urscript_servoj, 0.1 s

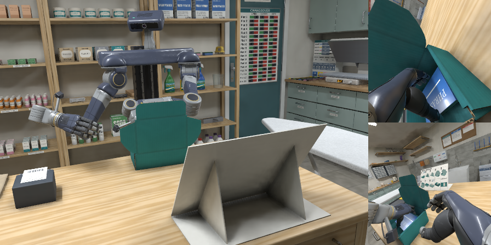R joints 76 42 -33 78 102 -102 -11, 422 -363 1034, -3 86 -51, 95 19 26, 50, tips 15 14 124, 21 79 126, 4 79 126, -12 80 122, -28 81 110. L joints -27 66 -77 65 17 -108 65, 457 -122 901, 9 48 -87, -99 11 -5, 92, tips 14 6 125, 21 -104 125, 4 -99 126, -12 -98 122, -27 -95 107. Torso joints 577. Base. Camera 1656 -460 1347, -90 36 -25, 38 93 -3
servoj([1.3284, 0.7412, -0.5744, 1.3556, 1.7869, -1.7738, -0.1947]) # right
rq_move(122) # right
set_thumb([0.015, 0.014, 0.124]) # right
set_index([0.021, 0.079, 0.126]) # right
set_middle([0.004, 0.079, 0.126]) # right
set_ring([-0.012, 0.080, 0.122]) # right
set_little([-0.028, 0.081, 0.110]) # right
servoj([-0.4652, 1.1501, -1.3372, 1.1272, 0.2921, -1.8839, 1.1279]) # left
rq_move(10) # left
set_thumb([0.014, 0.006, 0.125]) # left
set_index([0.021, -0.104, 0.125]) # left
set_middle([0.004, -0.099, 0.126]) # left
set_ring([-0.012, -0.098, 0.122]) # left
set_little([-0.027, -0.095, 0.107]) # left
set_torso([0.577])
set_base([0.000, 0.000, 0.0000])

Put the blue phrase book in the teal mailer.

servoj([1.3288, 0.7407, -0.5743, 1.3566, 1.7869, -1.7740, -0.1945]) # right
set_little([-0.028, 0.082, 0.109]) # right
servoj([-0.4506, 1.1964, -1.3051, 1.1739, 0.3070, -1.9421, 1.0885]) # left
rq_move(0) # left
set_thumb([0.015, 0.010, 0.124]) # left
set_index([0.021, -0.107, 0.124]) # left
set_middle([0.004, -0.106, 0.126]) # left
set_ring([-0.012, -0.105, 0.122]) # left
set_little([-0.028, -0.103, 0.103]) # left
set_base([0.000, 0.000, -0.0001])
